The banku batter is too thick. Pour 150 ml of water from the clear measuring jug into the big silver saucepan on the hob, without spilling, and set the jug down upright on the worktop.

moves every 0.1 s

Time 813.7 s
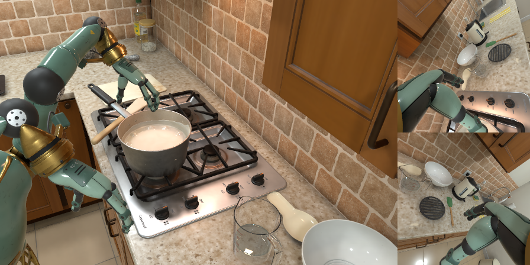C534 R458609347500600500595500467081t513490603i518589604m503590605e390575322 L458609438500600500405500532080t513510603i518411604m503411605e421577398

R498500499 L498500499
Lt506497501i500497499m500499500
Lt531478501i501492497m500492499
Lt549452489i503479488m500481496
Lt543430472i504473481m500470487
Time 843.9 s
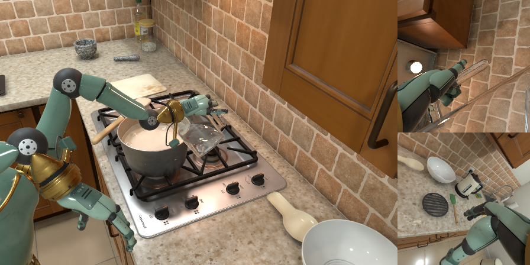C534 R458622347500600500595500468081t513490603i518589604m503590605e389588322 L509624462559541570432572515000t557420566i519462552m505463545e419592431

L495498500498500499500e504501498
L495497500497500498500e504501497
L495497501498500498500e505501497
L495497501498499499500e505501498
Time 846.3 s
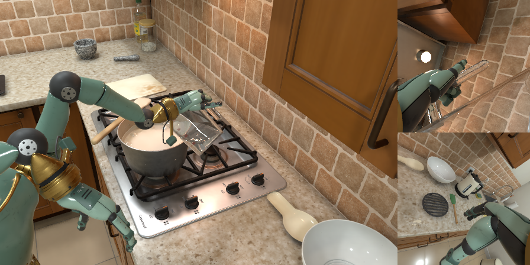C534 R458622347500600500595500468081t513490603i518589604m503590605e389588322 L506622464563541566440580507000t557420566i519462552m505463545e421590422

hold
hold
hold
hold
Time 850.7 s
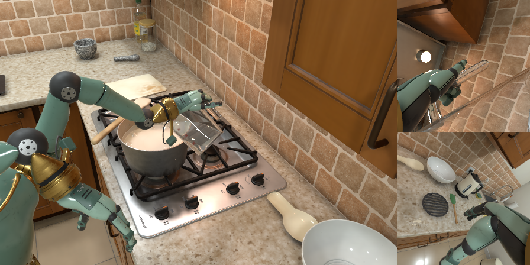C534 R458622347500600500595500468081t513490603i518589604m503590605e389588322 L506622464563541566440580507000t557420566i519462552m505463545e421590422

hold
hold
hold
hold
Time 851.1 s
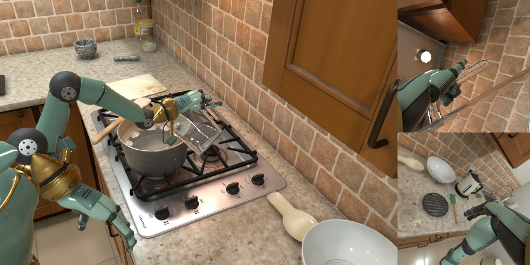C534 R458622347500600500595500468081t513490603i518589604m503590605e389588322 L506622464563541566440580507000t557420566i519462552m505463545e421590422

hold
hold
hold
hold
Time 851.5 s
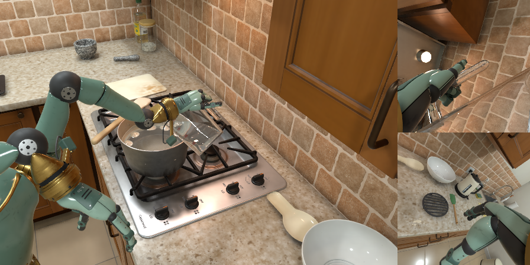C534 R458622347500600500595500468081t513490603i518589604m503590605e389588322 L506622464563541566440580507000t557420566i519462552m505463545e421590422

hold
hold
hold
hold
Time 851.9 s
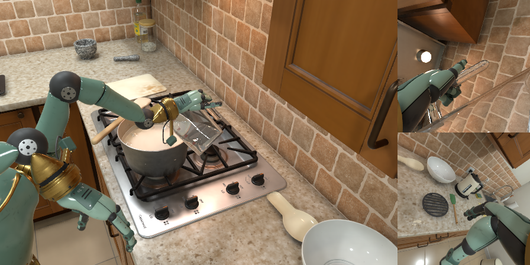C534 R458622347500600500595500468081t513490603i518589604m503590605e389588322 L506622464563541566440580507000t557420566i519462552m505463545e421590422

hold
Le507502496
L497498499
L496498499500500500500e507503495
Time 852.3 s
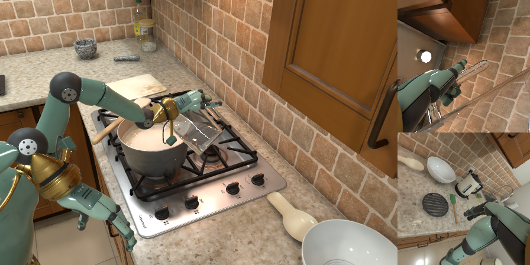C534 R458622347500600500595500468081t513490603i518589604m503590605e389588322 L506622464563541566440580507000t557420566i519462552m505463545e422590420

Le507503495
L497498499499500499500
Le507503497
L497498500
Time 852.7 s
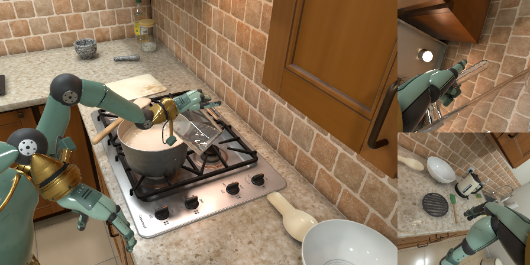C534 R458622347500600500595500468081t513490603i518589604m503590605e389588322 L505622464563540566442581507000t557420566i519462552m505463545e423590418

L497497499499500500500e507503495
L497497499e507503494
L497498499499500500500e507503496
L497498499499500499500e507503497
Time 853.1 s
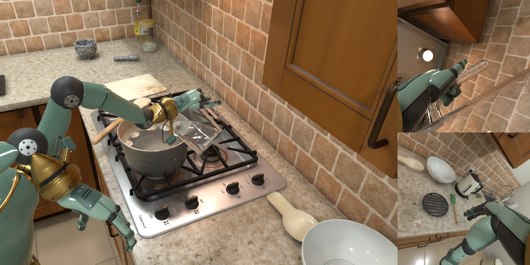C534 R458622347500600500595500468081t513490603i518589604m503590605e389588322 L505622465564541566442581506000t557420566i519462552m505463545e424590415

L496498499e507503497
L496498500499500500500e506504497
L497498500499500500500e506504497
L497498499499500499500e507504497
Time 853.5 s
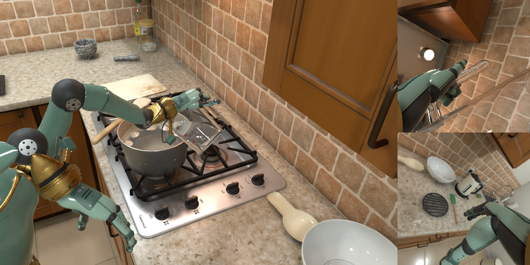C534 R458622347500600500595500468081t513490603i518589604m503590605e389588322 L505621465564540565443582505000t557420566i519462552m505463545e425591413

Le507503497
L497498499499500500500
L496497499499500500500
L496497499499500499500
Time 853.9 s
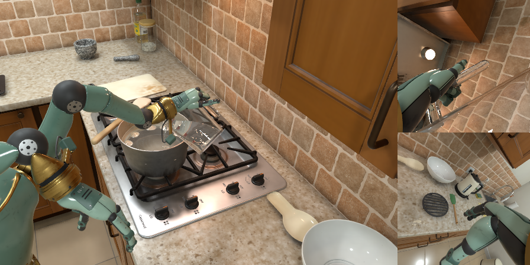C534 R458622347500600500595500468081t513490603i518589604m503590605e389587322 L504621465565540565444583505000t557420566i519462552m505463545e426591412

L497498499499500499500
L497499499
L497499499499500500500
L497498499499500499500
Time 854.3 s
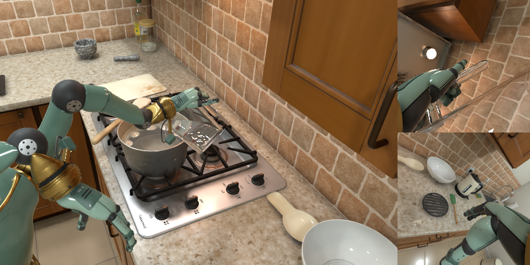C534 R458622347500600500595500468081t513490603i518589604m503590605e389587322 L504621465566539564445584504000t557420566i519462552m505463545e426591413

L497498500
L497498500499500500500
hold
L497498499
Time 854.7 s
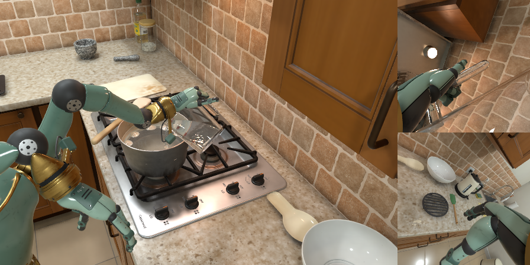C534 R458622347500600500595500468081t513490603i518589604m503590605e389587322 L504621466566539564446584503000t557420566i519462552m505463545e425591413

L497498499499500500500
hold
hold
hold
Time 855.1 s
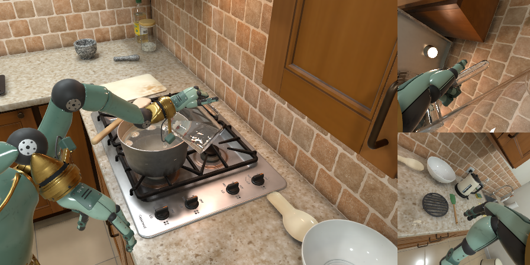C534 R458622347500600500595500468081t513490603i518589604m503590605e389587322 L504621466566540564447584503000t557420566i519462552m505463545e425590413

hold
L497499498500500500500
hold
hold
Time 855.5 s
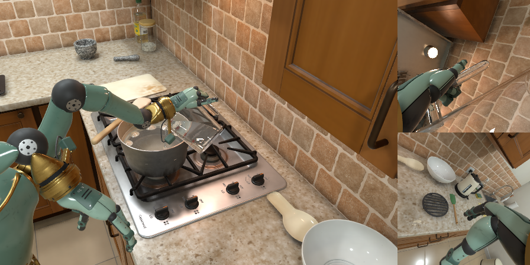C534 R458622347500600500595500468081t513490603i518589604m503590605e389587322 L504621465566539564447585503000t557420566i519462552m505463545e425591413

L498498499
hold
hold
hold
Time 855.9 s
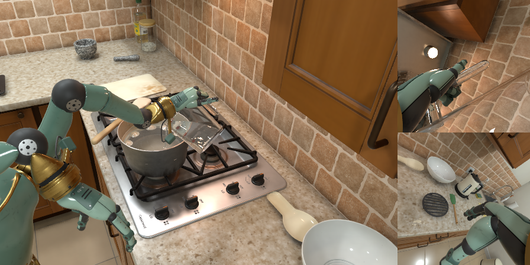C534 R458622347500600500595500468081t513490603i518589604m503590605e389587322 L504621466566539564447585503000t557420566i519462552m505463545e425591413

hold
hold
hold
hold
